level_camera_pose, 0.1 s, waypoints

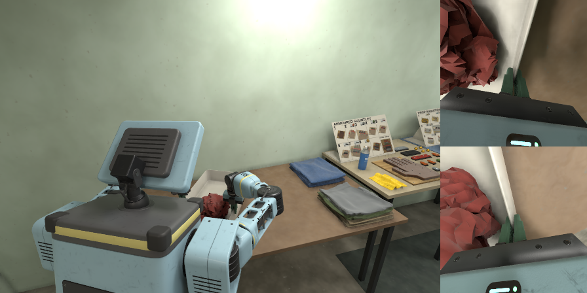R 4 814 948, -4 100 1, 94 4 -34, 5. L -302 815 1060, 5 100 -2, -94 5 34, 6. Base. Camera 906, -4 40 92, 100 9 0
R501703487496600501594504466005 L425704515505600498406505534006 B500500500

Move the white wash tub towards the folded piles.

R503703490494600502596506471000 L426703513507600497405508529000
